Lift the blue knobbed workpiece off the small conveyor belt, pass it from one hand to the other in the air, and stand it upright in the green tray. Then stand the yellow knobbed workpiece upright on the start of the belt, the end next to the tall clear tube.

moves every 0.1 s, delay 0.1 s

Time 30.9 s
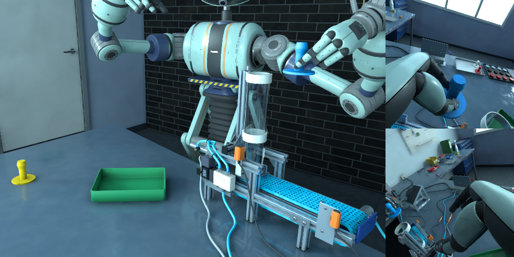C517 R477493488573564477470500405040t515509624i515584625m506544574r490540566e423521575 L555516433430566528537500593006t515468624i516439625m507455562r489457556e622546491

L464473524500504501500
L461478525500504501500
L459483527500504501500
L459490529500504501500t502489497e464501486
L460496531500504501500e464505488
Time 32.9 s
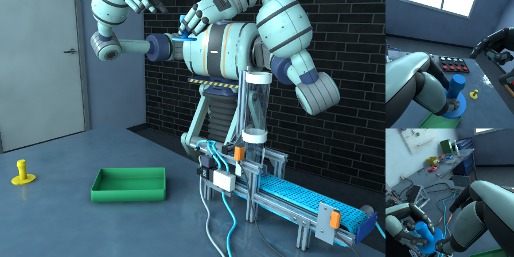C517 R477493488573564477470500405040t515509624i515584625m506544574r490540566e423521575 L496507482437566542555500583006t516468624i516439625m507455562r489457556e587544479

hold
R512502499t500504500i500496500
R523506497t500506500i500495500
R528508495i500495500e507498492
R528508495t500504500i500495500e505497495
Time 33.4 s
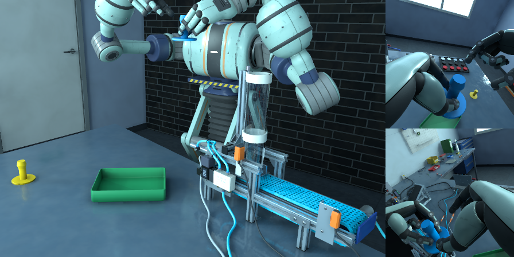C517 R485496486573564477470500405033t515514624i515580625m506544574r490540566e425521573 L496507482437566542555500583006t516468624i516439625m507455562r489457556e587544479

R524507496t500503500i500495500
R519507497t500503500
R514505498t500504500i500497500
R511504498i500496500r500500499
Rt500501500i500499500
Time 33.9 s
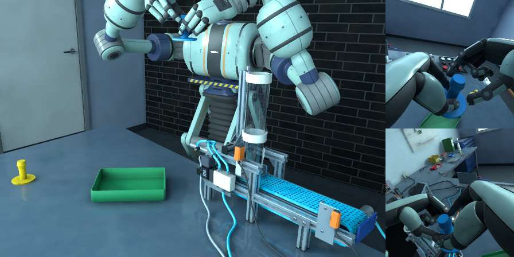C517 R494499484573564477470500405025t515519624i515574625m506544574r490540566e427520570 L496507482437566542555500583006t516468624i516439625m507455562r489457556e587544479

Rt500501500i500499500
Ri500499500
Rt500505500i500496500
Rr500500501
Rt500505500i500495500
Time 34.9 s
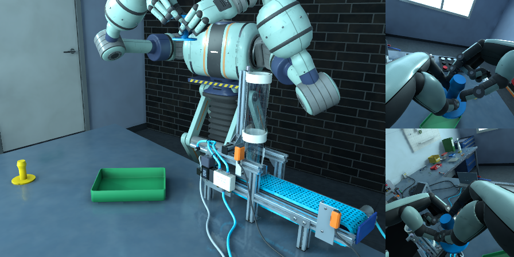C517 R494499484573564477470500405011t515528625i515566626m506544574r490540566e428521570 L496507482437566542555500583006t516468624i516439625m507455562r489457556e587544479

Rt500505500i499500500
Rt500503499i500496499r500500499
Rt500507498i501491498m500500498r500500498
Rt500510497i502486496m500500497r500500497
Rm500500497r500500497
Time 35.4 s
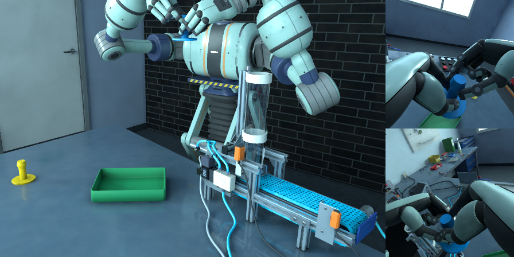C517 R494499484573564477470500405009t515530624i515564626m506544572r490540565e428521570 L496507482437566542555500583006t516468624i516439625m507455562r489457556e587544479

Rt501512497i502487496m500500497r500500497
Rm500500497r500500497
Rm500500497r500500497
Rm500500497r500500497
hold
Rm500500497r500501497 Lt502492498i501508498
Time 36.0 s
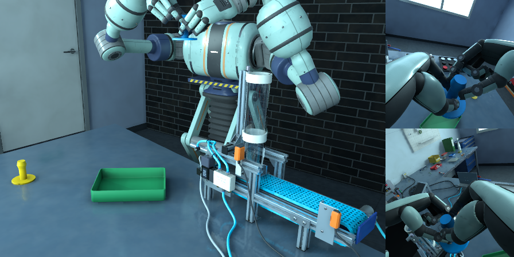C517 R494499484573564477470500405009t515530625i515564625m506544567r490540559e428521570 L496507482437566542555500583006t516468624i516439625m507455562r489457556e587544479

Lt500497499i500503499
Rm500500497 Lt500501500i500499500
Rm500501497r500501499
Lt500501500i500499500
Li500499500
Rr500501499 Lt500503500i500497500
Lt500505500i500494500m500501503r500501503
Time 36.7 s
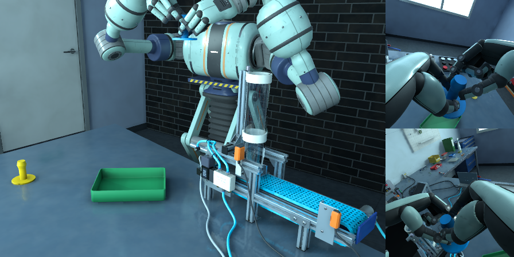C517 R494499484573564477470500405009t515530625i515563625m506545563r490542557e428521570 L496507482437566542555500583009t516471624i516437626m507455562r489457556e587544479

Lm500501504r500501505
Lt499502500i499497500m500500507r501501505
L502498501m500500506r501501506
L509494496t499503500i499496500m500500506r500501505
R500500502 L517488490t500507500i500493500m500500502r500501504
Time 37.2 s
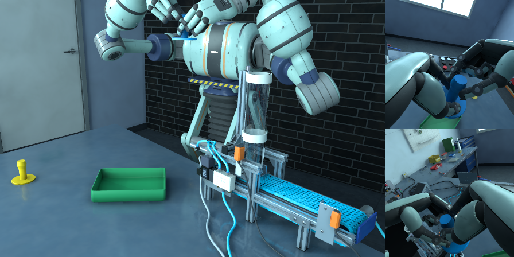C517 R494499484573564477470500405009t515530625i515563625m506545563r490543556e428521570 L496507481437566542556500583016t515475624i515432626m507456570r490459563e588544479

R494503503 L522483487t500510500i500490500m500500502
R486509505 L522479487501500501500t500511500i500489500m500500502
R479520505500501500500 L518478488t500510500i500490500m500501503r500500501
R476531503500502500500 L514481491i500494500
R476539501500503500500 L511485494
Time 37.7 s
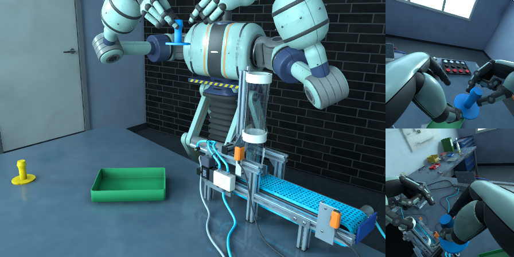C517 R487506485573564476469500405009t515530625i515563625m506545563r490543556e422528575 L507497474437565542555500583036t515488624i515417626m507457574r490460566e592538478

R479544499500503500500 L510488495500499501500
R482546498500503501500 L507493497
R483545498500503501500
R483546498500504500500e500534512
R484547498500504500500
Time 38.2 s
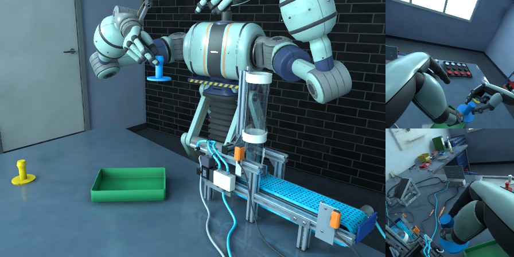C517 R475531483571564472463500407009t515530625i515563625m506545563r490543556e418545585 L510493472436564542555500584039t515490624i515416626m507457574r490460566e593536478

R485547497500504500500
R486547497500504500500
R486547497500504500500t502512496
R486547497500504500500
R487546497500504500500
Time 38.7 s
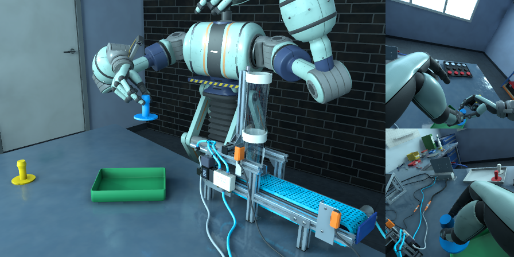C517 R466557480569564466456500410009t515530624i515563625m506545563r490543556e418559593 L510493472436564542555500584039t515490624i515416626m507457574r490460566e593536478

R488547497500504501500 L501499502
R488548497500504501500
R489546497500504500500
R491543498500503500500
R492538498500502500500
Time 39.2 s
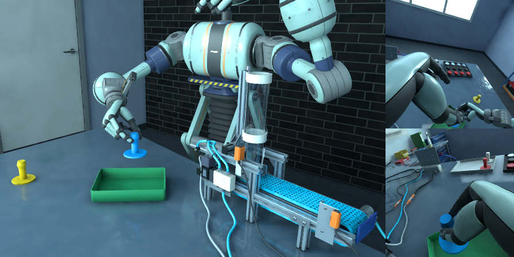C517 R459584477566564462450500413009t516530624i515563625m506545563r490543556e422570598 L510493472436564542555500584039t515490624i515416626m507457574r490460566e593536478

R494533499
R497527500500501500500
R499521501
R500515501
R502507502
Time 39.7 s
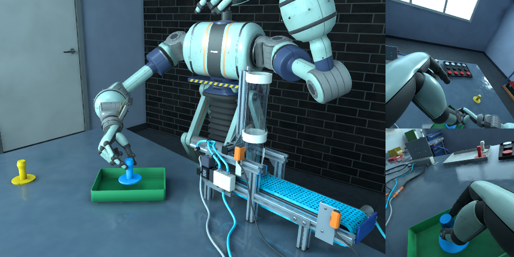C517 R456599476566564461449500414009t516530624i515563625m506545563r490543556e424575599 L510493472436564542555500584039t515490624i515416626m507457574r490460566e593536478

R502501502
hold
hold
R501500502
R502502502
R502503502
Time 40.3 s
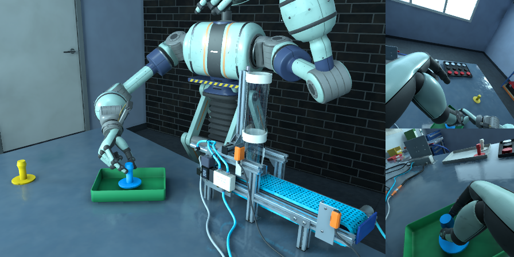C517 R455601476566564461449500414009t516530624i515563625m506545563r490543556e425575600 L510493472436564542555500584039t515490624i515416626m507457574r490460566e593536478

R502503501
R502503501
R502502502
R502502502
R502503502
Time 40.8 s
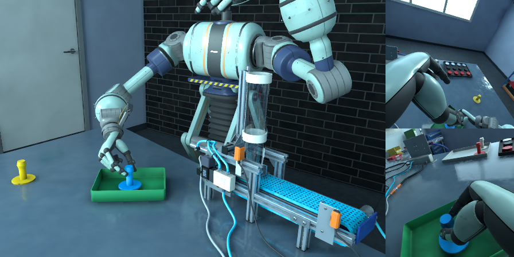C517 R456603476566564461449500414009t516530624i515563625m506545563r490543556e425576599 L510493472436564542555500584039t515490624i515416626m507457574r490460566e593536478

R502503502
R502502502
R502503502
R502504502
R502498502 L501500501
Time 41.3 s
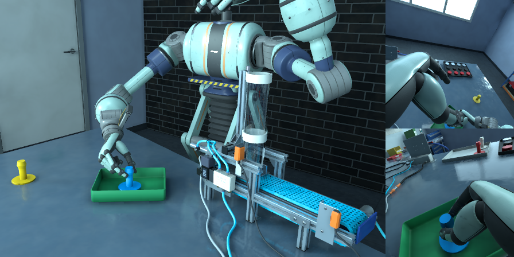C517 R456604476566564460449500414008t517530624i515563625m506545563r490543556e425576600 L510493472436564542555500584039t515490624i515416626m507457574r490460566e593536478

Rt499511497
hold
hold
hold
hold
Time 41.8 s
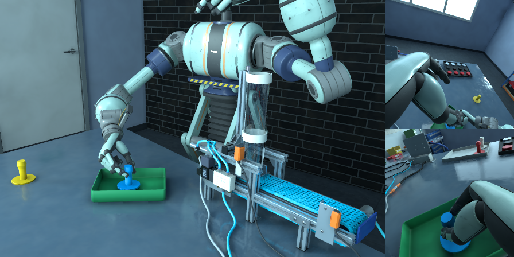C517 R456604476566564461449500414006t515532624i516561625m506545563r490543556e425576600 L510493472436564542555500584039t515490624i515416626m507457574r490460566e593536478

Rt501505499i501495499
Rt501500500i500499500
Rt500499500i500501500
L501499502
Rt500499500i500501500
Ri500501500
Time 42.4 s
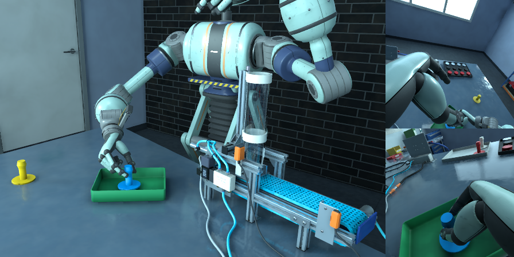C517 R456604476566564461449500414009t515530624i516563625m506545563r490543556e425576600 L510493472436564542555500584039t515490624i515416626m507457574r490460566e593536478

Rt500495500i500505500m500500501
Rt500493500i500507500m500500502r500498505
Rm500499507r500499505
Rm500500506r500500506
Rm500500506r500499506
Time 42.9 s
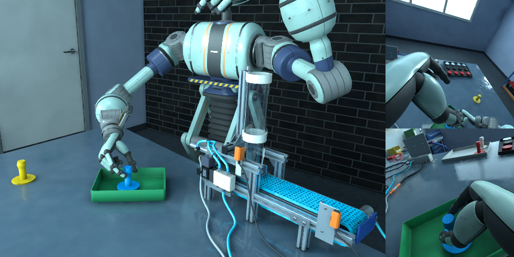C517 R456604476566564461449500414018t515524624i516570625m506544567r490541560e425576600 L510493472436564542555500584039t515490624i515416626m507457574r490460566e593536478

Ri499501500m500500505
Rm500499504
Rm500499503r500500501
Rr500500501
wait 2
R492492508t500495500i500504500
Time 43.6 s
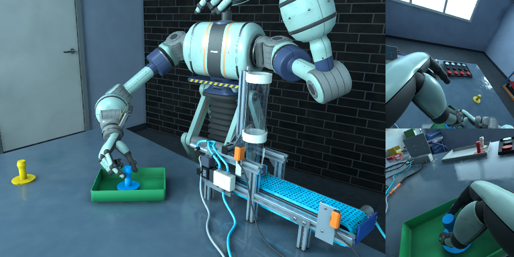C517 R456604476566564461449500414019t515523624i515572625m506543574r490540566e425576600 L510493472436564542555500584039t515490624i515416626m507457574r490460566e593536478

R481486515500501500500t500492500i500508500
R471483521500505500500t500489500i500510500
R465484524499509500500t500490500i500509500
R462485525499512500500
R461486525500513500500
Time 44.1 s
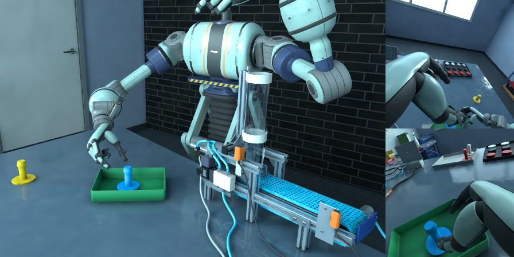C517 R441597484561564454440499420036t515511624i515583625m506543574r490540566e418573612 L510493472436564542555500584039t515490624i515416626m507457574r490460566e593536478

R460487524500513499500
R458489523500514499500
R457491521500513500500
R457491520499511500500
R455492518499510500500
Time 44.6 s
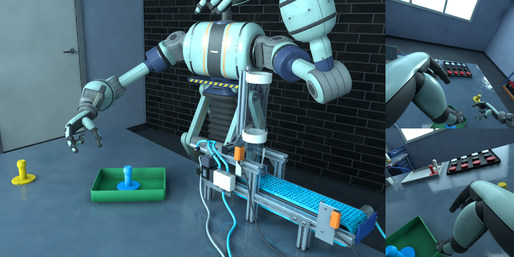C517 R416591495548564440422499437039t515509624i515584625m506543574r490540566e413570625 L510493472436564542555500584039t515490624i515416626m507457574r490460566e593536478

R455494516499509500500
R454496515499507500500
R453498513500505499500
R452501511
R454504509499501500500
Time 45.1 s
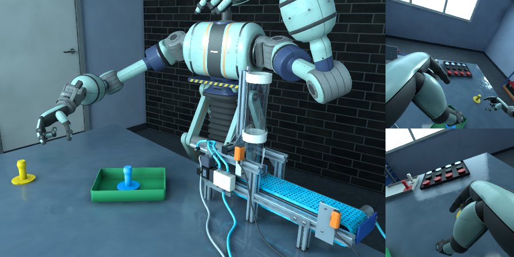C517 R389589502541562433415500448039t515509624i515584625m506543574r490540566e410563630 L510493472436564542555500584039t515490624i515416626m507457574r490460566e593536478

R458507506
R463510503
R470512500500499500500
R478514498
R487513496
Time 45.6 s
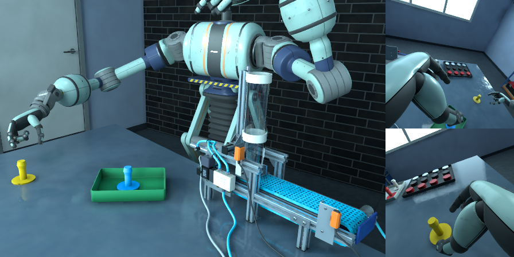C517 R368595503542562433415500447039t515509624i515584625m506543574r490540566e410562621 L510493472436564542555500584039t515490624i515416626m507457574r490460566e593536478

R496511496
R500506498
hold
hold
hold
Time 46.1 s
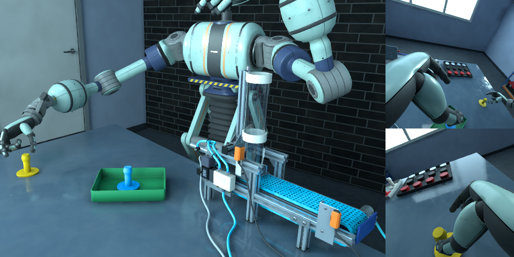C517 R365600501542562433415500447039t515509624i515584625m506543574r490540566e411564617 L510493472436564542555500584039t515490624i515416626m507457574r490460566e593536478

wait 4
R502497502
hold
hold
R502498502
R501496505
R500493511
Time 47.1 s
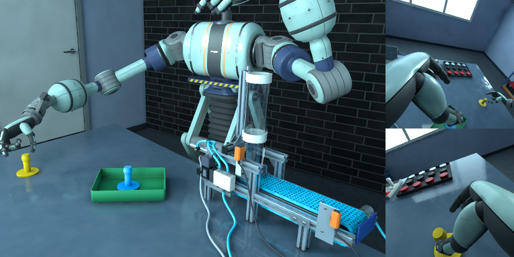C517 R365599501542562433415500447039t515509624i515584625m506543574r490540566e411563618 L510493472436564542555500584039t515490624i515416626m507457574r490460566e593536478

R498495518
R497501521
R497504521
R498503517
R499501512
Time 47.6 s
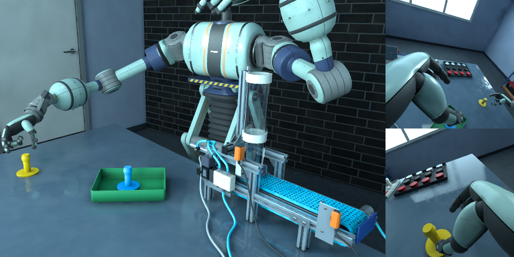C517 R362600509542562433415500447039t515509624i515584625m506543574r490540566e410564626 L510493472436564542555500584039t515490624i515416626m507457574r490460566e593536478

hold
hold
hold
R506505494t500505500i500496500
R511513487t500509500i500493500
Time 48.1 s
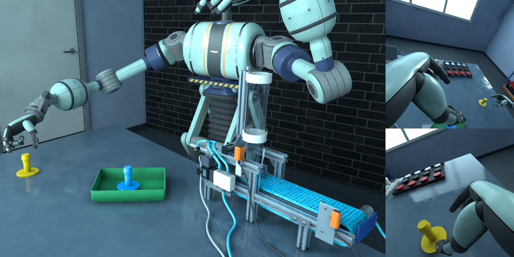C517 R362601510542562433415500447038t515510624i515584625m506543574r490540566e410564626 L510493472436564542555500584039t515490624i515416626m507457574r490460566e593536478

R515517483t500511500i500490500
R515516483t500502500i500498500
R513514485t501505500i501494500m500500499r500500498
R511510488t500499500i500498500m500500501r501500500
R509507492t500503500i500496500r500500501
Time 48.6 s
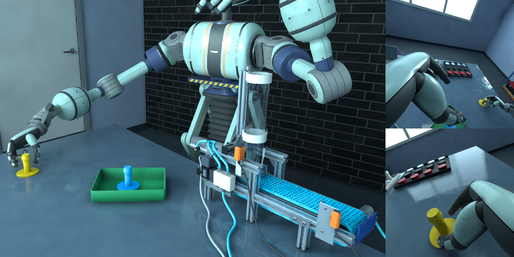C517 R369611501542562433415500447024t515519624i515574625m506543574r490540565e414569617 L510493472436564542555500584039t515490624i515416626m507457574r490460566e593536478

R507504495t500501500m500500501r500500501
R505501498t500506500i500494499m500500499r500500499
Rt500501500i500499500m500501500r500500499
Rt500502500i500497500
Rt501505499i501494499m500500498r500500499
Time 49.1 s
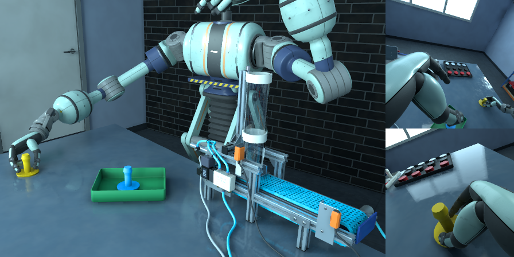C517 R370613499542562433415500447020t515522624i515571625m506544574r490540565e415569615 L510493472436564542555500584039t515490624i515416626m507457574r490460566e593536478

Rt500502500i500498500m500500501r500500501
Rt500503500i500496500m500500501
Rt499502501m500500501
Ri500497500
Rt500503500i500496500
Rt500505500
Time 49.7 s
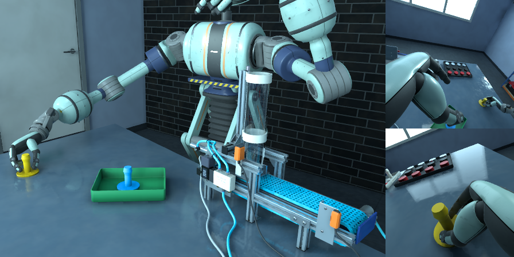C517 R370612499542562433415500447013t515527624i516565625m506543574r490540566e415569615 L510493472436564542555500584039t515490624i515416626m507457574r490460566e593536478

Ri500496500
Rt500504500i500496500
Rt500502500i500496500
Rt500503499i500498499
Rt501507498i501494498m500500498r500500498
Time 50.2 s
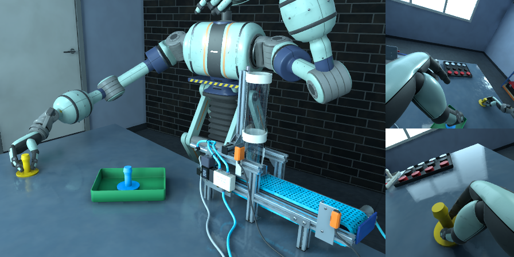C517 R370612499542562433415500447007t515530625i515562626m506543574r490540566e415569615 L510493472436564542555500584039t515490624i515416626m507457574r490460566e593536478

Rt501512496i501490496m500500497r500500497
Rt501511497m500500497
Rt501511497i502490497m500500497r500500497
Rm500500497r500500497
Rm500500497
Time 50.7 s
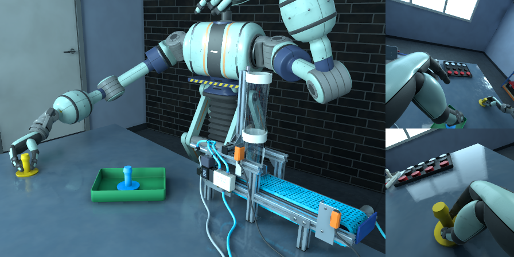C517 R370613499542562433415500447005t515532624i516561625m507544570r490540562e415569615 L510493472436564542555500584039t515490624i515416626m507457574r490460566e593536478

Rm500500497r500500497
hold
R503495502m500500497r500501497
R506486502
R511475501m500500497r500501498
R519466499500498500500
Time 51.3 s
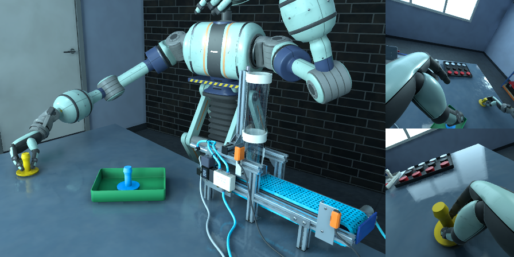C517 R371609499542562433415500447005t515532624i516561625m507544565r490541558e413567618 L509494472436564542555500584039t515490624i515416626m507457574r490460566e593536478

R527461498500496500500e496492499
R534461496500496500500m500501499r500501499
R538463495500495500500
R539463495500494500500
R540464495500493500500
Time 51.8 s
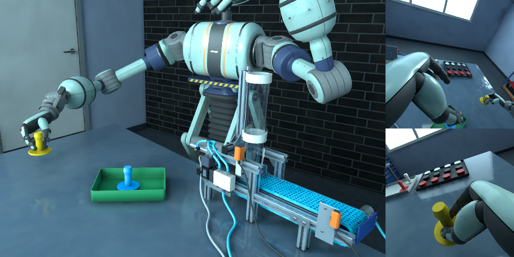C517 R387590496546562436419500441006t515532624i516561625m507545563r490542556e409562623 L510493472436564542555500584039t515490624i515416626m507457574r490460566e593536478

R541466495500493500500
R541467495500493500500
R541467495500492500500
R542467494500492499500
R542467494500492499500
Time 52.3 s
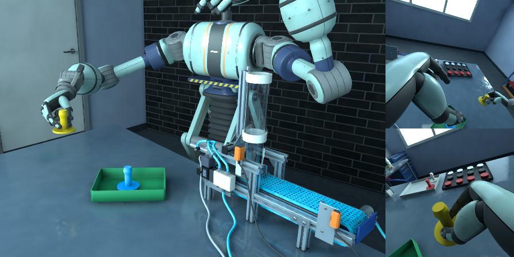C517 R409571494554562443428500431006t515532624i516561625m507545563r490542556e408557621 L510493472436564542555500584039t515490624i515416626m507457574r490460566e593536478

R542468494500492500500
R542468494500492500500
R542468494500491500500
R542468495500491500500
R542468495500492500500
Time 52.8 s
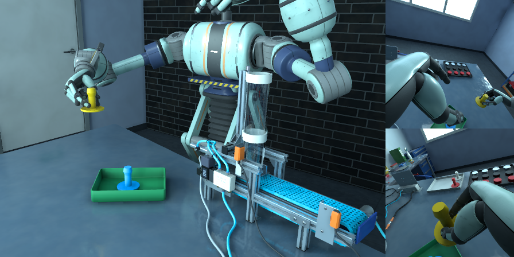C517 R432554490562562452439500420006t515532624i516561625m507545563r490542556e408552611 L510493472436564542555500584039t515490624i515416626m507457574r490460566e593536478

R541468494500492500500
R542468494500492500500
R542468494500492500500
R542468494500492500500
R542468495500493500500
